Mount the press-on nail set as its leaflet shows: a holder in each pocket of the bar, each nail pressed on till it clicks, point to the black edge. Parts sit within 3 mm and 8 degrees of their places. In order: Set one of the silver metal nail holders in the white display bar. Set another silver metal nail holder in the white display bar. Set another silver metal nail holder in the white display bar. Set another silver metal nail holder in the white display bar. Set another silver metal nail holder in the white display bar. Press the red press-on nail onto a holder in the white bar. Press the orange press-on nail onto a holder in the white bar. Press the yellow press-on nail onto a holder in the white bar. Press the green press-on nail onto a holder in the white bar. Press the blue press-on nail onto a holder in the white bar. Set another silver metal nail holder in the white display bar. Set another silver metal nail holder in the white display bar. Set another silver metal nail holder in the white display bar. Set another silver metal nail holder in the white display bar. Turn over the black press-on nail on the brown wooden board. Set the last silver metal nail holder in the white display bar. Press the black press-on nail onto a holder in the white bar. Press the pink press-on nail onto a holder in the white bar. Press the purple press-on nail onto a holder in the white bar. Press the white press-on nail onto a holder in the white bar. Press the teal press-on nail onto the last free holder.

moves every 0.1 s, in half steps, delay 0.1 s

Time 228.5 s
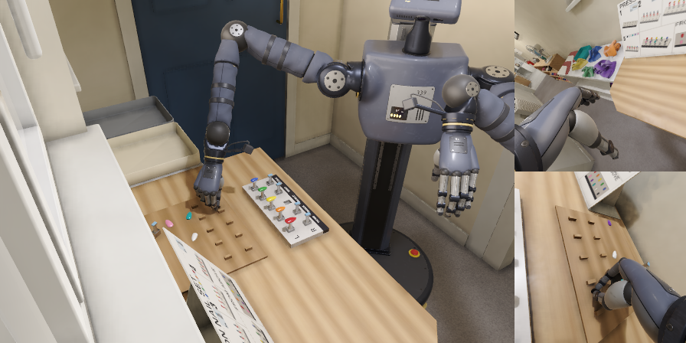C537 R467714496500600504471504404000t515539624i516556625m507545566r490541559l478541554e484610574 L600650430500600500518500598096t515512623i521394624m504394625r487393622l472396602e673645451

R501498513478500505500
R505498511478500505500
R504498509476500506500
R503498507476500506500
R505498507478500505500e520556561
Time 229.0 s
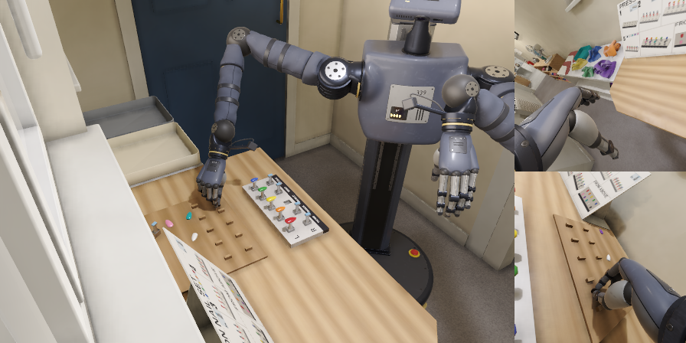C537 R467713498494598483471482406000t515539624i516556625m507545566r490541559l478541554e488623592 L600650430500600500518500598096t515512623i521394624m504394625r487393622l472396602e673645451

R503500507476500506500e526566559
R502500510473500508500e535580565 Le496502500
R503498512471500508500
R505498511471500508500
R505502507481500506500
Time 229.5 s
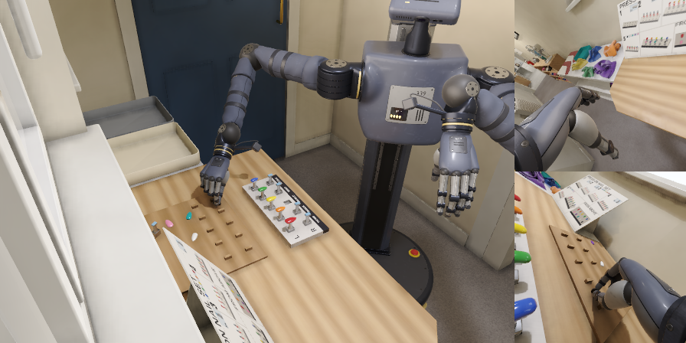C537 R468713500487590459473457414000t515539624i516556625m507545566r490541559l478541554e499645609 L600650430500600500518500598096t515512623i521394624m504394625r487393622l472396602e673646451

R504504505496500502500
R502504504504500498500
R500502504505500498500t500503499m500499501
R501502506505500498500
hold
